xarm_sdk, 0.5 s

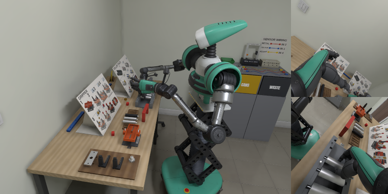R 362 -330 889, -14 -16 -98, 33 92 -20, 10, tips 15 29 124, 15 63 124, 7 45 63, -10 43 56, -22 41 51. L 460 78 1226, 9 -99 -10, -100 -9 -2, 96, tips 15 12 123, 21 -106 124, 4 -106 125, -13 -107 122, -28 -104 102. Base. Camera 628 1160 1686, -16 -87 -47, -99 16 3
right.set_servo_cartesian([362.1, -329.6, 888.6, -168.4, -4.4, 159.4])
right.set_gripper_position(92)
right.move_thumb(14.6, 28.6, 123.8)
right.move_index(15.3, 62.8, 124.3)
right.move_middle(6.8, 45.3, 62.5)
right.move_ring(-10.4, 42.8, 55.7)
right.move_little(-22.0, 41.4, 50.7)
left.set_servo_cartesian([460.5, 77.7, 1225.9, -167.1, -83.9, -97.8])
left.set_gripper_position(850)
left.move_thumb(15.0, 12.0, 123.1)
left.move_index(21.1, -105.6, 124.2)
left.move_middle(4.0, -106.2, 125.3)
left.move_ring(-12.6, -106.9, 121.5)
left.move_little(-28.1, -104.4, 102.2)
base.move(0.0, 0.0, 0.0)

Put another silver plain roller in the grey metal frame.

right.set_servo_cartesian([362.3, -329.7, 889.1, -168.4, -4.3, 159.4])
right.set_gripper_position(117)
right.move_thumb(14.6, 25.9, 123.9)
right.move_index(15.3, 64.0, 124.4)
right.move_middle(6.8, 44.5, 63.1)
right.move_ring(-10.1, 42.2, 55.9)
right.move_little(-21.3, 40.6, 51.1)
left.set_servo_cartesian([460.5, 77.8, 1225.8, -167.1, -83.9, -97.8])
